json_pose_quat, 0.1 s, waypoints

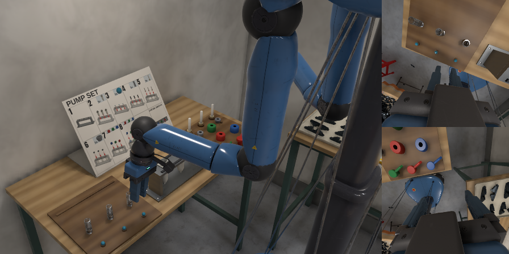R 300 -350 981, 0 0 -100, 0 -100 0, 94. L 374 336 922, 1 17 -99, 15 -98 -17, 24. Base. Camera -261 859 1710, 53 -64 -55, -76 -65 2
{"right": {"position": [0.300, -0.350, 0.981], "rotation": [0.000, 1.000, 0.000, 0.000], "gripper": 0.094}, "left": {"position": [0.374, 0.336, 0.922], "rotation": [0.085, -0.994, -0.072, -0.009], "gripper": 0.024}, "base": [0.000, 0.000, 0.000]}

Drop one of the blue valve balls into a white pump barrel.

{"right": {"position": [0.300, -0.350, 0.982]}, "left": {"position": [0.377, 0.323, 0.921], "rotation": [0.028, -0.999, -0.025, -0.005]}}
